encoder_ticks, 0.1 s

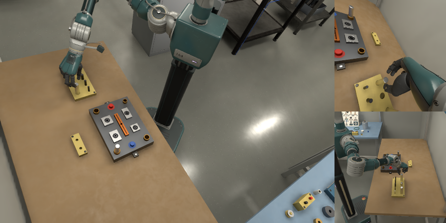R joints 62 109 -82 124 74 -35 22, 378 -408 111, 0 1 -100, 100 6 0, 32, tips 15 23 125, 24 70 126, 6 70 126, -10 40 66, -21 39 60. Torso joints 731. Base. Camera 934 80 980, -58 -4 -81, -37 91 21
2756,3288,1121,3464,2885,1655,2295,32,15,23,125,24,70,126,6,70,126,-10,40,66,-21,39,60,731,0,0,2048

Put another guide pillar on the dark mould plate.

2745,3275,1096,3455,2847,1681,2319,32,15,23,125,23,70,126,6,70,126,-10,40,66,-21,39,60,730,0,0,2048
